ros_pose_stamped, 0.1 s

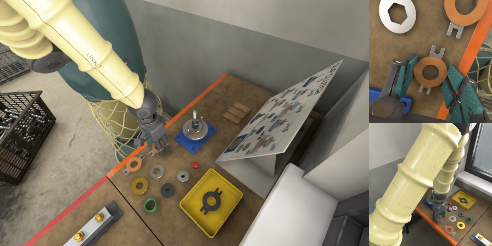R 532 -119 20, 0 0 -100, -100 -3 0, 55. Base. Camera 874 -261 588, -47 40 -79, 71 70 -7
pose: {position: {x: 0.5322, y: -0.1187, z: 0.0197}, orientation: {x: -0.718, y: 0.696, z: 0.000, w: 0.001}}
gripper: {position: 0.0553}
base: {forward: 0.0000, left: 0.0000, turn_left: 0.000}

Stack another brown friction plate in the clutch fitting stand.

pose: {position: {x: 0.5324, y: -0.1190, z: 0.0235}, orientation: {x: -0.718, y: 0.696, z: -0.001, w: 0.001}}
gripper: {position: 0.0494}
